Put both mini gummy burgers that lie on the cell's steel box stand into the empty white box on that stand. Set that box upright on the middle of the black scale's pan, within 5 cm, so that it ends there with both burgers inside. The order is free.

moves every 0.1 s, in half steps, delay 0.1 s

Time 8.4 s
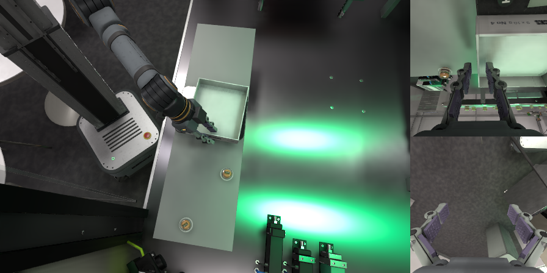C570 R306636221500600500581500559106e268552288 L497667311547588489522500598028e423614384

L506438484500506500500
L515430464500512498524
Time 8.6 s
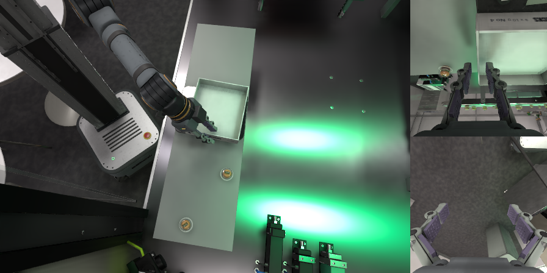C570 R306636221500600500581500559106e268552288 L497664311547588489522500597028e422614384

L528446429498524496500
L538478403498532496500
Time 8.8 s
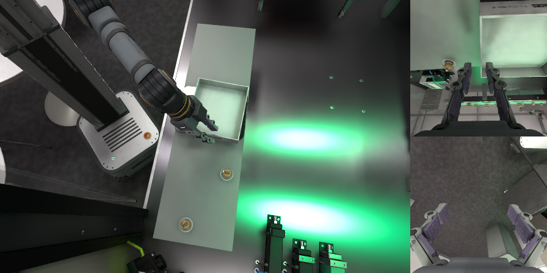C570 R306636221500600500581500559106e268552288 L498658309547587487525500597028e424614382

L540500397498534496500
L536506407498532496500
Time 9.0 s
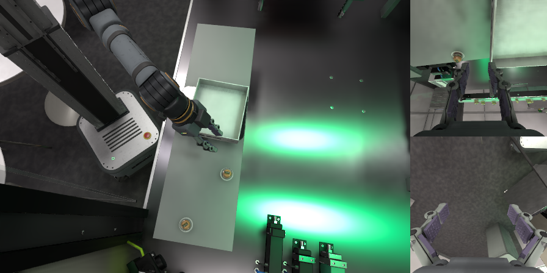C570 R306636221500600500581500559106e268552288 L501655301547587483534500594043e427612376

L523504432496524496500
L515502454496518498500
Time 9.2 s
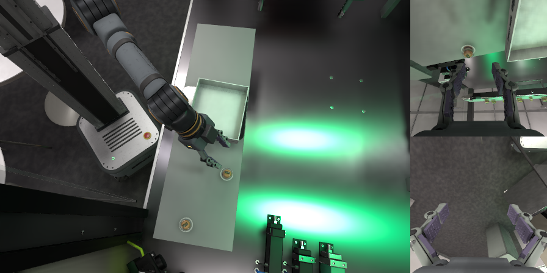C570 R306636221500600500581500559106e268552288 L505656292546586479543500590052e431608370

L506498478
L504498492
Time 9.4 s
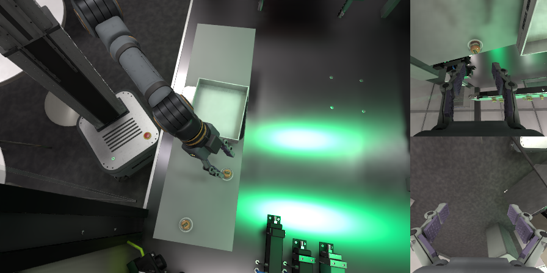C570 R306636221500600500581500559106e268552288 L506657287545586475548500588052e433606368

hold
hold
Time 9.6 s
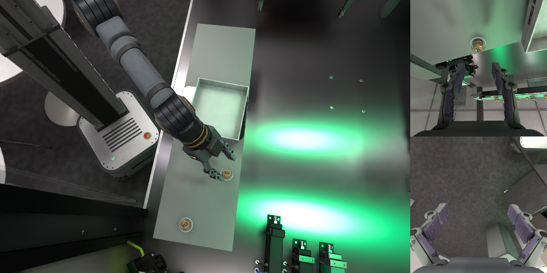C570 R306636221500600500581500559106e268552288 L507656285545585474550501587052e434606367

hold
L502508502
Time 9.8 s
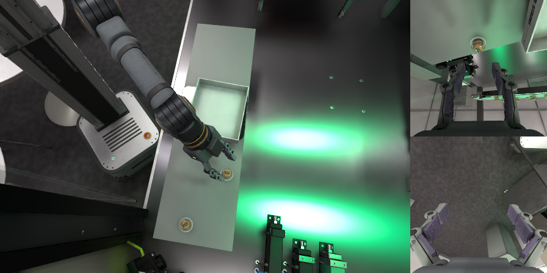C570 R306636221500600500581500559106e268552288 L507657285545585474550501587052e434606367

L504520500
L508538496
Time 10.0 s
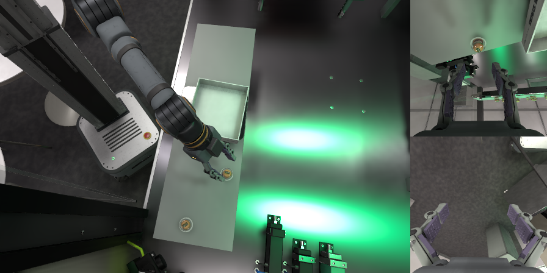C570 R306636221500600500581500559106e268552288 L507657285545585474550501587052e434606367

L510550494
L508556496
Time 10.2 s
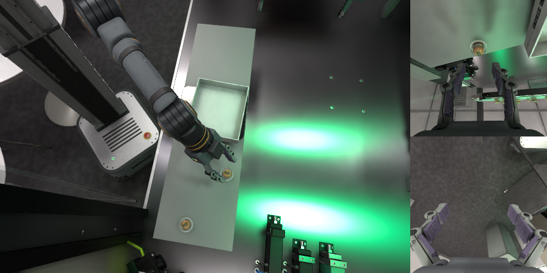C570 R306636221500600500581500559106e268552288 L508661284545585474550501587052e435605366

L504552500
L502540502
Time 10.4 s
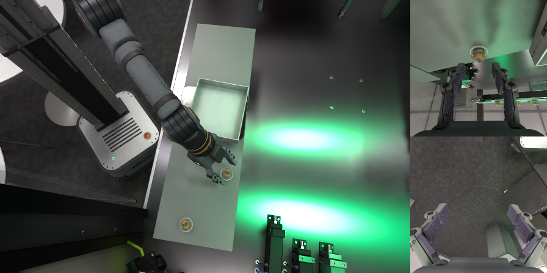C570 R306636221500600500581500559106e268552288 L508667284545586474549501587052e436604365

L500528504
L500516504
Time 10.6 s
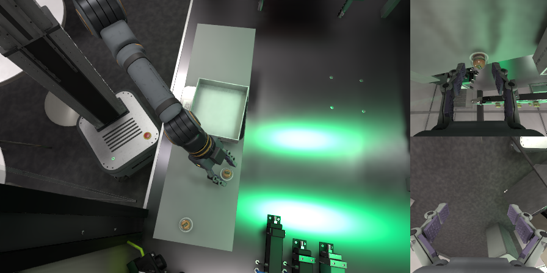C570 R306636221500600500581500559106e268552288 L508670284545586474549501587052e437603364

hold
hold
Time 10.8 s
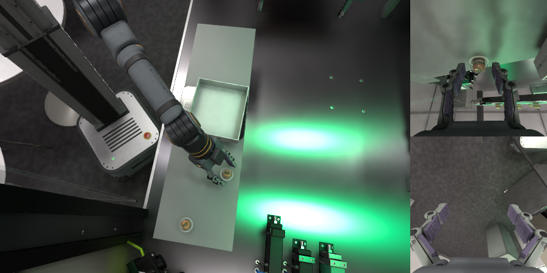C570 R306636221500600500581500559106e268552288 L508672284545585474549501587052e437603363

L500496502500500500478
hold
hold
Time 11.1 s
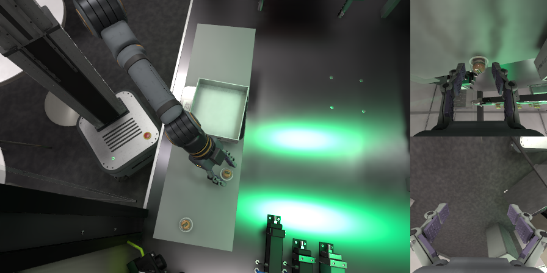C570 R306636221500600500581500559106e268552288 L508672284545585474549501587052e437603363

hold
L500498504
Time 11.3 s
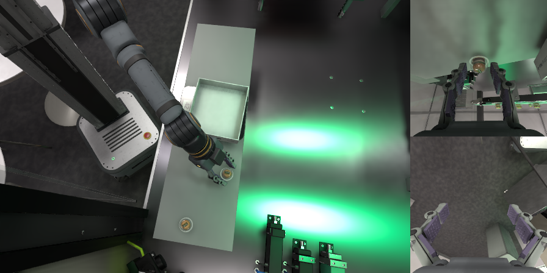C570 R306636221500600500581500559106e268552288 L508672284545585474549501587040e437603363

hold
L500496504
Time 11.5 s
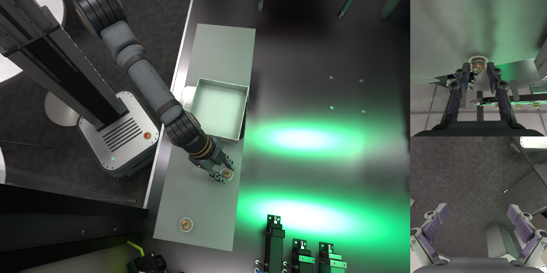C570 R306636221500600500581500559106e268552288 L508672284545585474550501587032e437603363

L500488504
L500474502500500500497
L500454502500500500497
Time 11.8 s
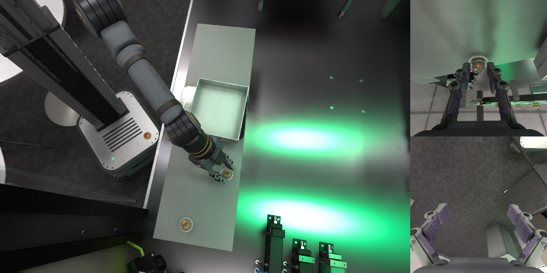C570 R306636221500600500581500559106e268552288 L508671284545585474550501587032e437603363

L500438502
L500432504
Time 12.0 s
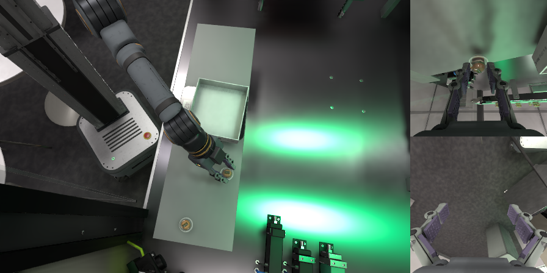C570 R306636221500600500581500559106e268552288 L508668284545585474550500587033e437603364

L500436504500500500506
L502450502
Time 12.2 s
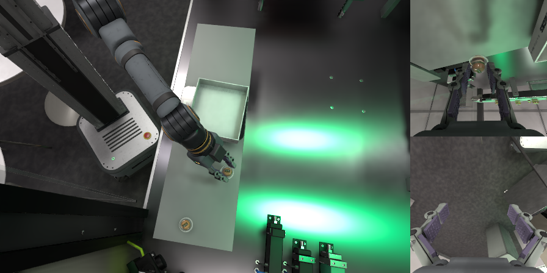C570 R306636221500600500581500559106e268552288 L508662284545585474550501587033e436604365

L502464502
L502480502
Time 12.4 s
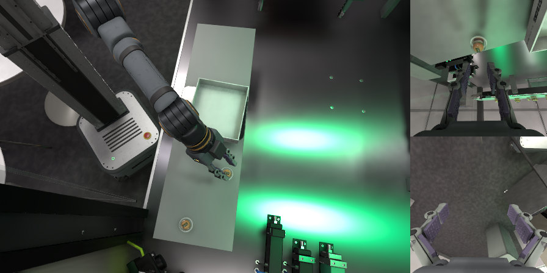C570 R306636221500600500581500559106e268552288 L508657284545585474550501587033e435604365

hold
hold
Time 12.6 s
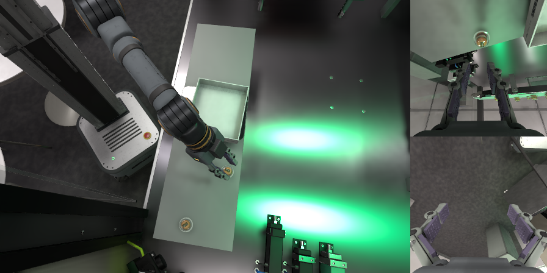C570 R306636221500600500581500559106e268552288 L509655284545585474550501587033e436604365

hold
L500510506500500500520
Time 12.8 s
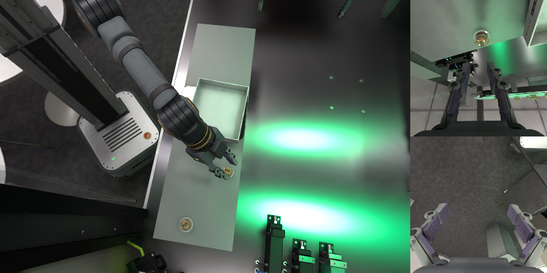C570 R306636221500600500581500559106e268552288 L509655284545585474550500587032e436604365

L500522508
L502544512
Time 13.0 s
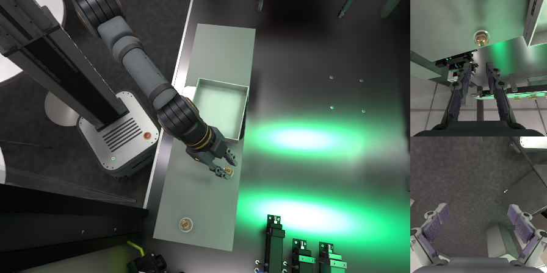C570 R306636221500600500581500559106e268552288 L509655284545585474550500587029e436604365

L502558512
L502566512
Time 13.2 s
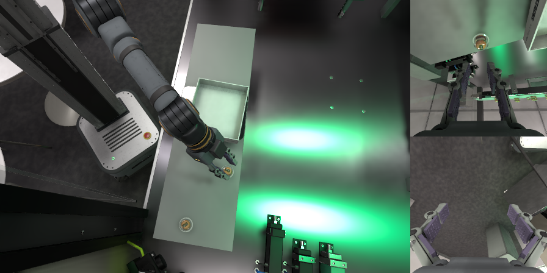C570 R306636221500600500581500559106e268552288 L509658284545586474550500587038e436604365

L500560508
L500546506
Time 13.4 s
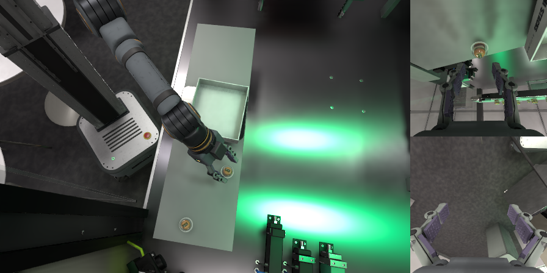C570 R306636221500600500581500559106e268552288 L509664285545586474550500587053e436604366

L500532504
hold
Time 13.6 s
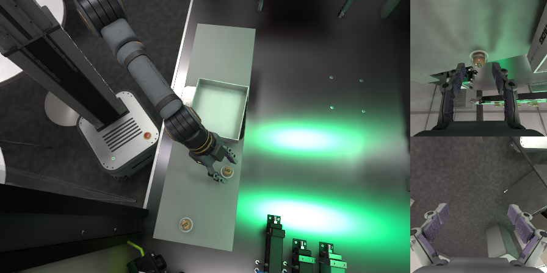C570 R306636221500600500581500559106e268552288 L509669285545586474549500587053e437604365

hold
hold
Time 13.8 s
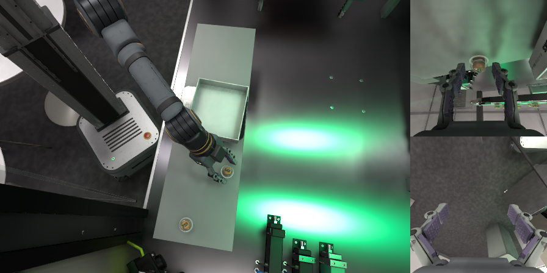C570 R306636221500600500581500559106e268552288 L509672285545586474550500587053e437604365

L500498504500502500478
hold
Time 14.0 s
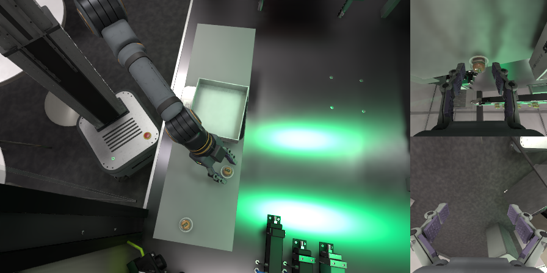C570 R306636221500600500581500559106e268552288 L509672286545585474550500587053e437604365

hold
hold
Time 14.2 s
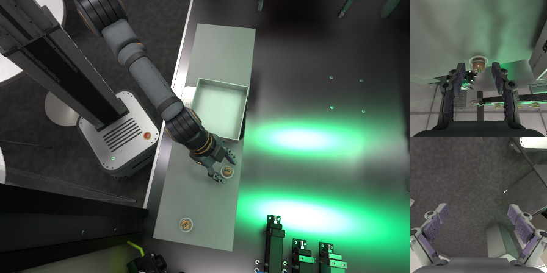C570 R306636221500600500581500559106e268552288 L509672286545586474550500586049e437604365

hold
hold
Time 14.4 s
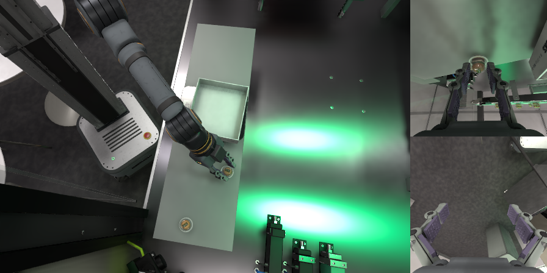C570 R306636221500600500581500559106e268552288 L509672286545585474550500586033e437604365

L500498502498500500496
hold
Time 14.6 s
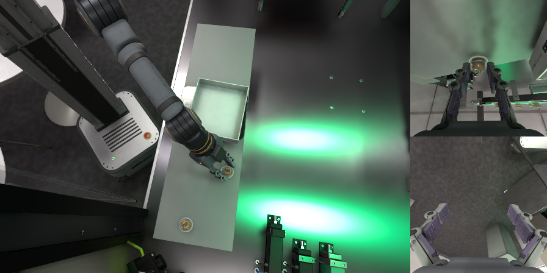C570 R306636221500600500581500559106e268552288 L509672286545585474550500586032e437604365

hold
L500488504
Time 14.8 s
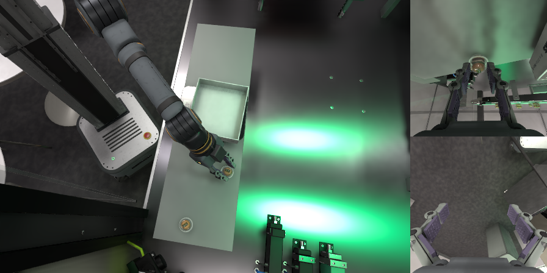C570 R306636221500600500581500559106e268552288 L509672285545585473550501586032e437604365

L500474504
L500452502
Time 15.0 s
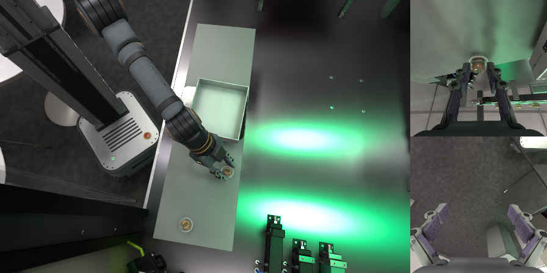C570 R306636221500600500581500559106e268552288 L509671286545585473550501586032e437604365

L500438502
L500432502
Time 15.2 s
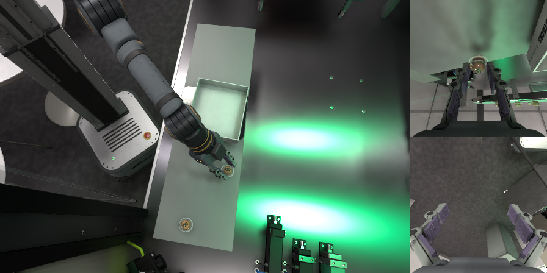C570 R306636221500600500581500559106e268552288 L509666286545585473550501586032e436605366

L500436504
L500450502
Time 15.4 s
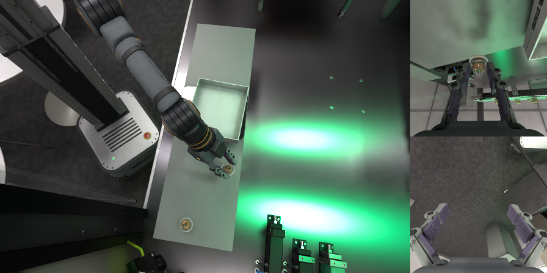C570 R306636221500600500581500559106e268552288 L509661286545585473550501586032e436605367

L502464502
L502480502
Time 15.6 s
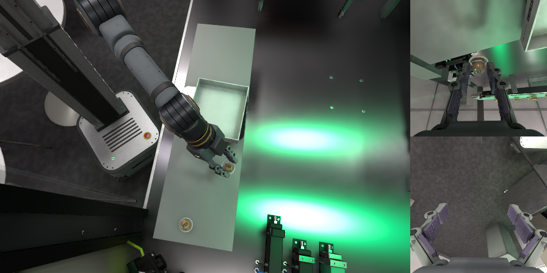C570 R306636221500600500581500559106e268552288 L509656286545585473550501586032e435605367

hold
hold
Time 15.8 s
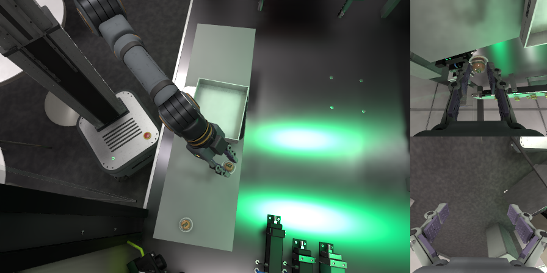C570 R306636221500600500581500559106e268552288 L509655286545585473550501586032e436605367

hold
L500498518
L499498536
